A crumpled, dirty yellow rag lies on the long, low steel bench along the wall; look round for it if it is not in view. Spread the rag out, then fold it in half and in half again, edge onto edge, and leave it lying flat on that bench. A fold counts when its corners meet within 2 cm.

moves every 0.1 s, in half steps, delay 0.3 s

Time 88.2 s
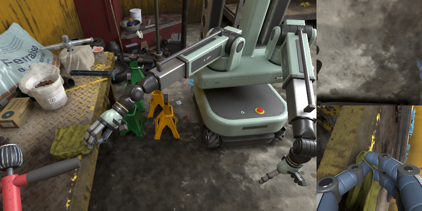C543 R432638351437541434472409470000t500495645i512503648m488503647e491611407 L624707349500600500400500492126t500575645i512426647m488426647e630638372

R467426518432536435500
R459430518428540425500
R451440520425542419500
R446454522426542417500
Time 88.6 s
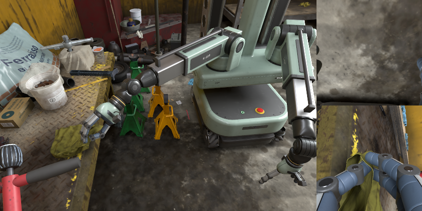C543 R430629353437538432450413497000t500495645i512503648m488503647e489606409 L624707349500600500400500492126t500575645i512426647m488426647e630638372

R443472522427542415500t500521488
R437486524429542415500
R436494525430542413500
R434500526433542412500
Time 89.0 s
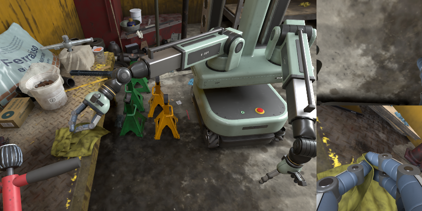C543 R422620356439538431423453543000t500496645i512503648m488503647e481598412 L624707349500600500400500492126t500575645i512426647m488426647e630638372

R434512529442542417500
R437524528451538425500
R444532528461534436500
R455534525470526448500
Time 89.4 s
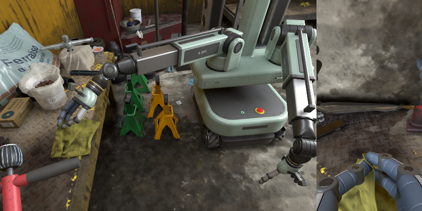C543 R411619360442540430428515568000t500496645i512503648m488503647e470596415 L624707349500600500400500492126t500575645i512426647m488426647e630638372

R471524518481518466500
hold
R496504502
hold
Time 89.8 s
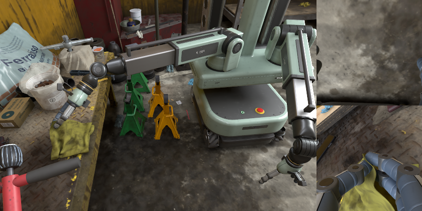C543 R402625365445546431454553572000t500496645i512503648m488503647e459597418 L624707349500600500400500492126t500575645i512426647m488426647e630638372

hold
hold
R499500502499500497500
R495504504499502495500
R489516507496504491500
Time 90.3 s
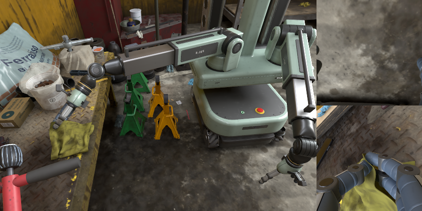C543 R401626365445547431459557571000t500496645i512503648m488503647e457598418 L624707349500600500400500492126t500575645i512426647m488426647e630638372

R482526510496504486500
R480532514497506485500
R479532516497506485500
R485530514500506488500
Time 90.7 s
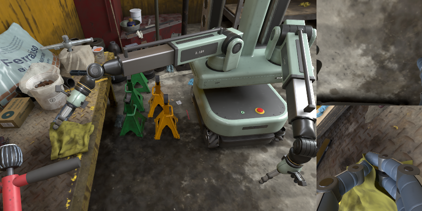C543 R399628366446548431461559571000t500496645i512503648m488503647e456599419 L624707349500600500400500492126t500575645i512426647m488426647e630638372

R487526511502504489500
R493518508
hold
hold
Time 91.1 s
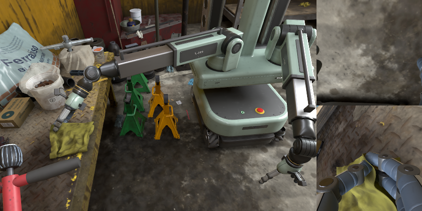C543 R396634369448551432469562572000t500496645i512503648m488503647e452602420 L624707349500600500400500492126t500575645i512426647m488426647e630638372

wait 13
R503494495t500519489i500482491m500485492
R502490492t500509494i500492494m500494495
R503488490t500494499i500506498m500507499
R504490493t500487501i500512499m500513500
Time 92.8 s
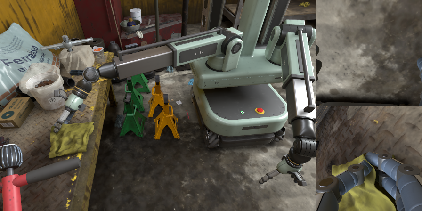C543 R395636369448553433470563572000t500496645i512503648m488503647e450603420 L624707349500600500400500492126t500575645i512426647m488426647e630638372

R504492493t500485502i500513500m500514501
R504492493
Rt500496500i500504500m500504500
Rt500500499
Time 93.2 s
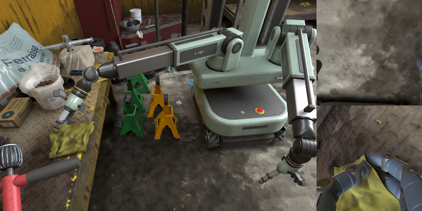C543 R396635368448553433471563572000t500492644i512507646m488508646e450602419 L624707349500600500400500492126t500575645i512426647m488426647e630638372

R496496502t500501500m500499500
R491494507t500501500
R488494509
R487494511
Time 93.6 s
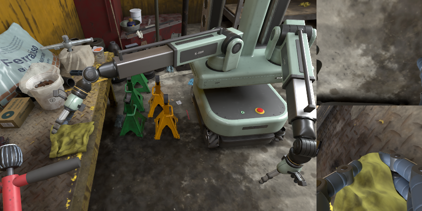C543 R396634367448553433471563572017t500482645i512516646m488517647e451602418 L624707349500600500400500492126t500575645i512426647m488426647e630638372

R487494511
R487490511
R489476510
R494458510
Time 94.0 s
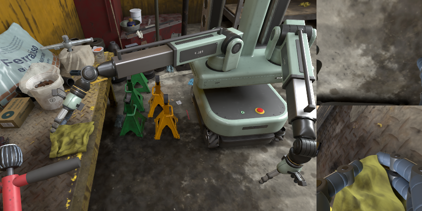C543 R394634368448553433470563572016t500483645i512516646m488516647e449601419 L624707349500600500400500492126t500575645i512426647m488426647e630638372

R497444510
R498442508
R499458506
hold
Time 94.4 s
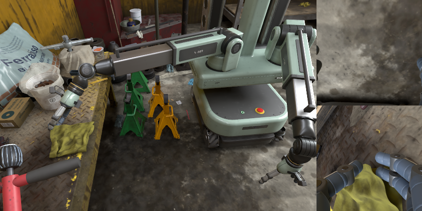C543 R392631370448553433471563572016t500483645i512516646m488516647e447599421 L624707349500600500400500492126t500575645i512426647m488426647e630638372

hold
hold
hold
hold
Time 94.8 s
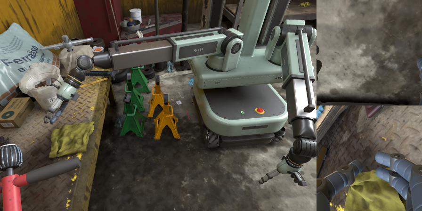C543 R392624371448553433471563572016t500483645i512516646m488516647e447593422 L624707349500600500400500492126t500575645i512426647m488426647e630638372

R523492493519492511500t500494500i500506500m500506500
R545490487542484523500t500482500i500518500m500518500
R570486479564478533500t500474500i500526500m500526500
R582484478576474540500
R579486479576474537500
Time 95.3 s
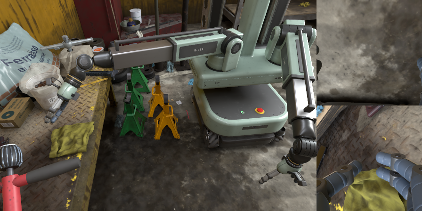C543 R394623371448555435467558575022t500480646i512519646m488519647e447592421 L624707349500600500400500492126t500575645i512426647m488426647e630638372

R568486482566478534500
R544490489543486521500
hold
hold
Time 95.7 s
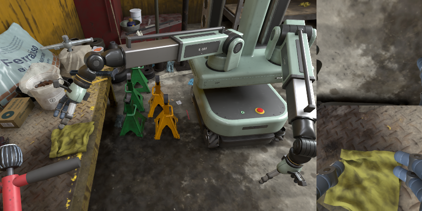C543 R406622368443567452447515584068t500457646i512542646m488542647e461585411 L624707349500600500400500492126t500575645i512426647m488426647e630638372

hold
hold
hold
hold
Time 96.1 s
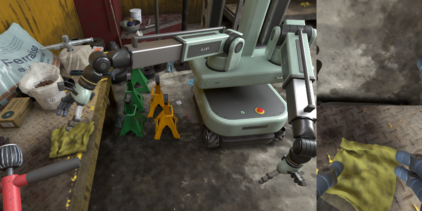C543 R410621367441569459443500582069t500456645i512543646m488543647e467582405 L624707349500600500400500492126t500575645i512426647m488426647e630638372

R530518520511528490500t500512500i500488500m500488500
R554538538520554482500
R564542545526564480500t500512500i500488500m500488500
R552534542522558483500t500507500i500493500m500493500
R534520529515538490500t500507499i500495500m500494499
Rt500504500i500496500m500495500
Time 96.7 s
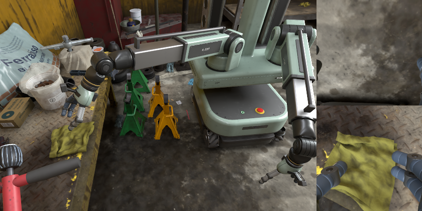C543 R414624370440574470453499588054t500464646i512535647m488535647e471583402 L624707349500600500400500492126t500575645i512426647m488426647e630638372

R509502505504508498500t500504499m500496499
R503498499t500513496i500490497m500489497
Rt500504499i500497499m500497499
Rt500510497i500492498m500492498
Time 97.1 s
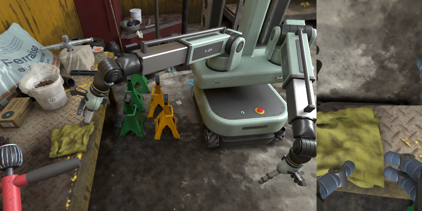C543 R421629376441580492477492597038t500473645i512528647m488527646e476584396 L624707349500600500400500492126t500575645i512426647m488426647e630638372

R503510499t500494503i500503502m500504502
R504534498498502499500
R504550498
R503550499
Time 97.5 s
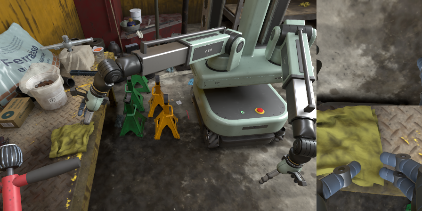C543 R421629376441581494478492597024t500480643i512522645m488521645e476584395 L624707349500600500400500492126t500575645i512426647m488426647e630638372

R503536499t500499500
R502518501
hold
hold
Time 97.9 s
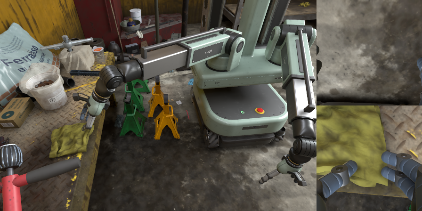C543 R421636375442581494479492597032t500475646i512524647m488524647e477589395 L624707349500600500400500492126t500575645i512426647m488426647e630638372

R501502498500498500500t500506500i500494500m500495500
R501502494502496501500
R502502492503496499500
R502502492503496499500m500495500
R502502492503496499500t500509497i500493498m500493498
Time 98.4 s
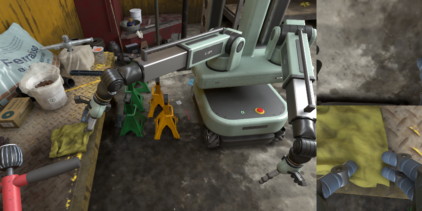C543 R421638375441581494479492597031t500475646i512524647m488524646e477591395 L624707349500600500400500492126t500575645i512426647m488426647e630638372

R501502494502496501500t500517494i500487496m500486496
R500502496t500516494i500488496
R499500497500498500500t500493502i500504501m500500501
Rm500505503
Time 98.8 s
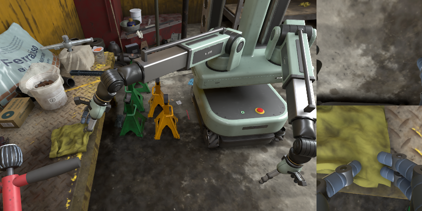C543 R422638374441581494476490597021t500482645i512518647m488522647e477591394 L624707349500600500400500492126t500575645i512426647m488426647e630638372

R500500500m500508504
Rm500508503
Rm500508504
R500498500m500509503
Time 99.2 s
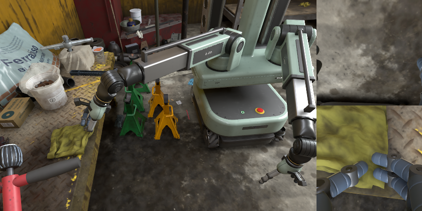C543 R422638374441581493475490596010t500486644i512514645m488513644e477591393 L624707349500600500400500492126t500575645i512426647m488426647e630638372

Rm500509503
hold
Rm500507502
Rm500505502
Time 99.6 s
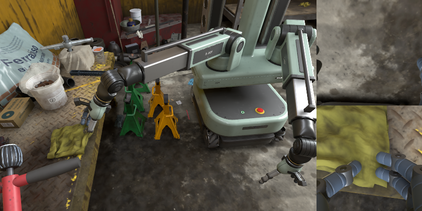C543 R422638373441581493475490596019t500481645i512517646m488517646e477591393 L624707349500600500400500492126t500575645i512426647m488426647e630638372

hold
R498496503
R499492506m500503501
R499480506m500502500
R498468503m500499499
R499456502m500496498
R500448500
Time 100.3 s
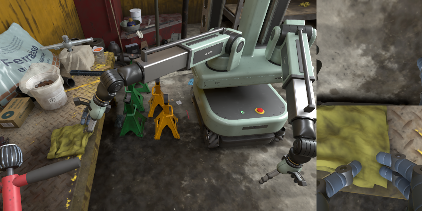C543 R422638374442581493475490596022t500481645i512517646m488522648e477591393 L624707349500600500400500492126t500575645i512426647m488426647e630638372

R502454501m500497499
hold
hold
R500494500
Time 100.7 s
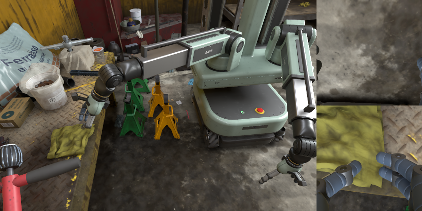C543 R421632374441581493475490596021t500481645i512517646m488520647e477586394 L624707349500600500400500492126t500575645i512426647m488426647e630638372

hold
hold
R503500495499506502500t500491500i500509500m500508500
R507502488495514504500t500483500i500518500m500516500
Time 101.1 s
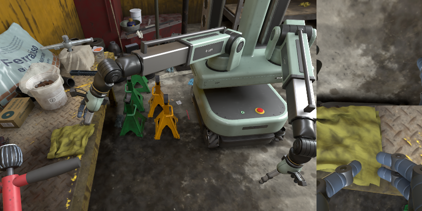C543 R421629374441581493475490596020t500481645i512517646m488519647e477583394 L624707349500600500400500492126t500575645i512426647m488426647e630638372

R514510469488534512500
R521514452483554518500
R525516445481562521500i500504500
R522514450482556519500m500502500
R515508467487538514500
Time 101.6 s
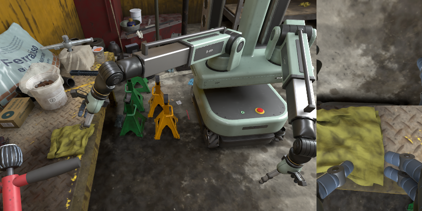C543 R422629372439579496483492598046t500467646i512531646m488531647e478584391 L624707349500600500400500492126t500575645i512426647m488426647e630638372

hold
hold
hold
hold
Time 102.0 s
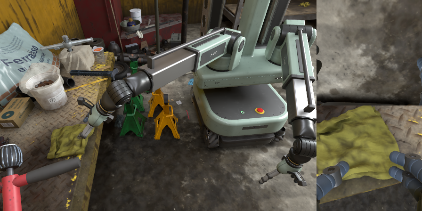C543 R425632365432573509515502599054t500464645i512535646m488535647e484590377 L624707349500600500400500492126t500575645i512426647m488426647e630638372

hold
R499508497500502500500
R499518495502504501500
R498526492502506501500
R498528492
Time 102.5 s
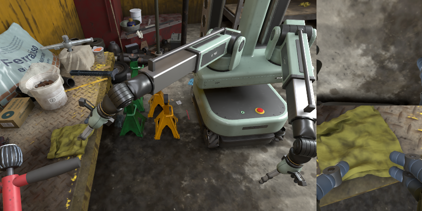C543 R426632364432572510518503598054t500464645i512535646m488535647e485590376 L624707349500600500400500492126t500575645i512426647m488426647e630638372

R499528495500504500500
R499526497
R501516498
hold
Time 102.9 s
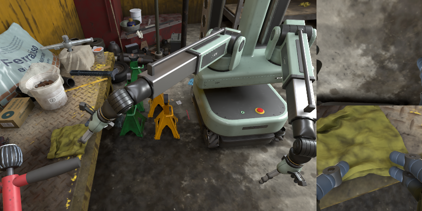C543 R425636363432572512520502598054t500464645i512535646m488535647e484594374 L624707349500600500400500492126t500575645i512426647m488426647e630638372

hold
R500504500503500499500t500494500i500506500m500507500
R500504500505502499500m500508500
Rm500509500
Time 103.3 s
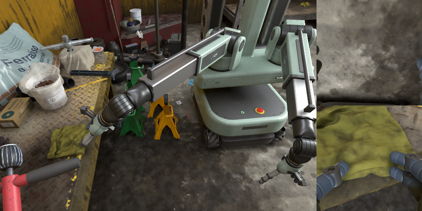C543 R425639363432572513521502598054t500464645i512535646m488535647e484596373 L624707349500600500400500492126t500575645i512426647m488426647e630638372

Rm500509500
hold
R502500501498502499500m500507501
hold
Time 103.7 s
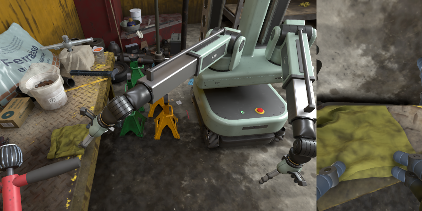C543 R425639362432572515522500598064t500459645i512540646m488539646e483597372 L624707349500600500400500492126t500575645i512426647m488426647e630638372

hold
hold
R499492502500500500500m500503500
R499480502m500502500
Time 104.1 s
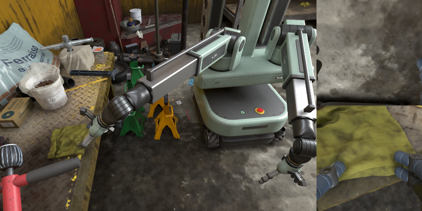C543 R425639362432572516523500597066t500458645i512540646m488543647e483596371 L624707349500600500400500492126t500575645i512426647m488426647e630638372

R499464502
R500446500m500497500
R502432501m500496500
R502424501
R500440500
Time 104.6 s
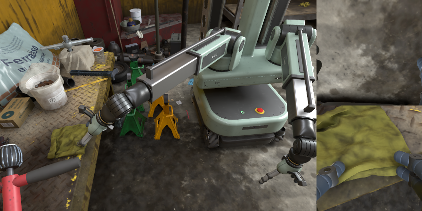C543 R425636363432572516523500597067t500458645i512540646m488545647e483594371 L624707349500600500400500492126t500575645i512426647m488426647e630638372

R500466500
hold
hold
hold
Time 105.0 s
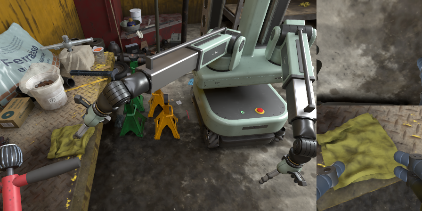C543 R425626363433572516523500597066t500458645i512540646m488542647e483585371 L624707349500600500400500492126t500575645i512426647m488426647e630638372

R497498498499490502500t500505500i500496500m500495500
R490498494500474504500
R477502489498444511500t500501500i500499500m500499500
R463506483497414517500t500506500i500495500m500495500
R454506480495396520500t500501500i500499500m500499500
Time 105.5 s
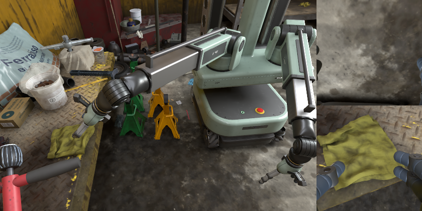C543 R425625362432572515521500598065t500459645i512540646m488541647e483584372 L624707349500600500400500492126t500575645i512426647m488426647e630638372

R452504479494392522500t500506499i500495499m500495499
R452500479494396522500t500499500i500501500m500499500
R451498481493400524500i500501500m500501500
R450498482494404522500m500501501
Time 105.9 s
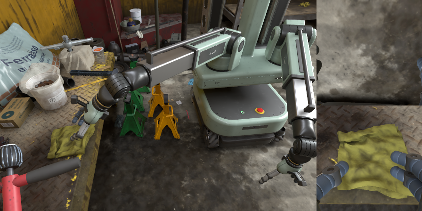C543 R419627359428567485480501598055t500464645i512536646m488536647e482588385 L624707349500600500400500492126t500575645i512426647m488426647e630638372

R449498484494408522500m500501500
R452496483493414519500
R459496483493424517500
R469496486492440514500
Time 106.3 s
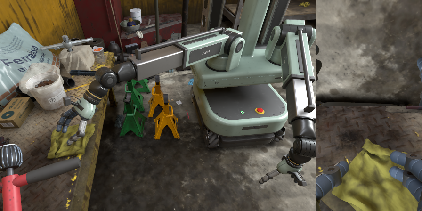C543 R412628354442559444430498571055t500464645i512536646m488536647e468593402 L624707349500600500400500492126t500575645i512426647m488426647e630638372

R482496492495464509500
hold
R498496499499494502500
hold
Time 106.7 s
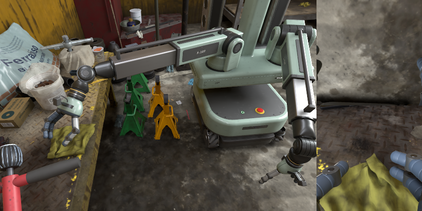C543 R405628351467553422406491534056t500463645i512536646m488536646e448596410 L624707349500600500400500492126t500575645i512426647m488426647e630638372

hold
R505516491494500506500t500503500i500497500m500497500
R505534484489502510500t500504500
R505548484489502510500t500511498i500492499m500491499
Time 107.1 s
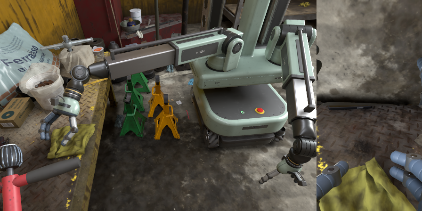C543 R404627351471551419404489527056t500463645i512536646m488536646e445597411 L624707349500600500400500492126t500575645i512426647m488426647e630638372

R501548491t500504500i500497500m500497500
R499540497t500499500i500499500m500500501
R497528501i500502501m500502501
R497518501
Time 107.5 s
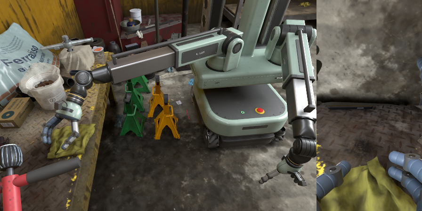C543 R405632349469547417405487528048t500468645i512533646m488533646e446603410 L624707349500600500400500492126t500575645i512426647m488426647e630638372

R499510502
hold
hold
hold
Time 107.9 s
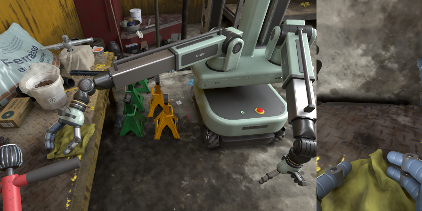C543 R404638348468545417405486528048t500467645i512532647m488532647e446609410 L624707349500600500400500492126t500575645i512426647m488426647e630638372

hold
Rt500499501m500501499
R501498498500498500500t500489501i500509500m500511499
R503498499t500479500i500516500m500521499
R503498499498496499500t500477499m500521499
R505498499497496498500t500481498m500510500
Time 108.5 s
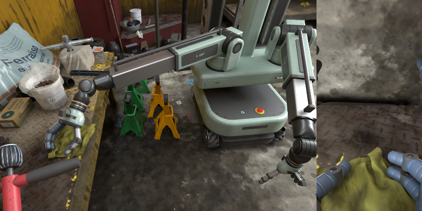C543 R404639348468545417405486528049t500466646i512533647m488532647e446610410 L624707349500600500400500492126t500575645i512426647m488426647e630638372

R505500499497496498500t500488498m500501500
R507500500498496499500t500494499
R507500500498496499500t500499500
R507500500498496499500t500502500
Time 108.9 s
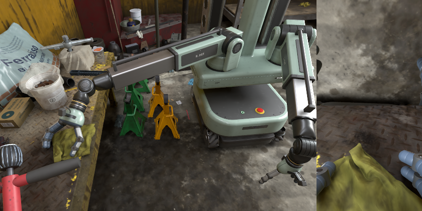C543 R405638348470544415404487527089t500444645i512548647m488552646e446610411 L624707349500600500400500492126t500575645i512426647m488426647e630638372

R505500499497496498500t500504500m500499500
R504498500t500505500
R504498500498498499500t500505501
R504498500498498499500t500505501
